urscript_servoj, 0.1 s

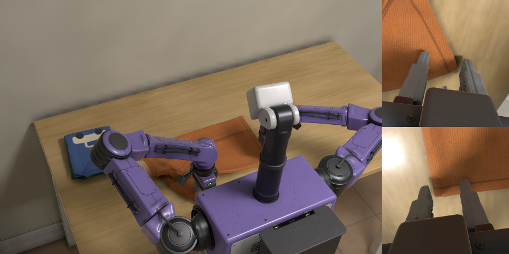R joints 100 74 71 125 -64 -97 -9, 407 -280 29, 0 0 -100, 100 0 0, 38. L joints 115 19 61 121 -58 -73 23, 348 20 28, 0 0 -100, -100 0 0, 42. Torso joints 669. Base. Camera -642 590 1466, 63 -33 -70, -44 -90 3
servoj([1.7373, 1.2963, 1.2457, 2.1860, -1.1123, -1.6928, -0.1654]) # right
rq_move(153) # right
servoj([1.9988, 0.3403, 1.0731, 2.1091, -1.0136, -1.2797, 0.3989]) # left
rq_move(141) # left
set_torso([0.669])
set_base([0.000, 0.000, 0.0000])

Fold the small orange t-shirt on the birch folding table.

servoj([1.7226, 1.2936, 1.2349, 2.1881, -1.1414, -1.6675, -0.1687]) # right
servoj([1.9860, 0.3333, 1.0591, 2.1095, -1.0416, -1.2614, 0.4045]) # left
